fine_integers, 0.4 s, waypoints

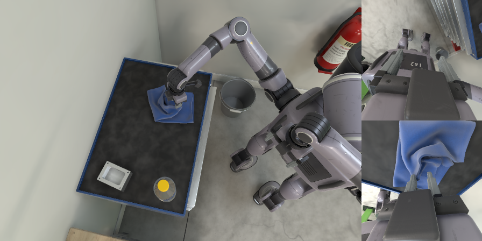R 405 -477 66, 1 -4 -100, -11 -99 4, 30. L 274 -55 293, 0 0 -100, 0 -100 0, 94. Camera 655 -55 1070, -20 -31 -93, -84 54 0
40463,-47728,6619,30933,-1752,203,2990,27395,-5510,29321,31413,-5,-14,9400

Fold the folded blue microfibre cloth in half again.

36706,-45449,6933,29730,5211,885,2990,27382,-5483,29308,31410,-5,-6,9400
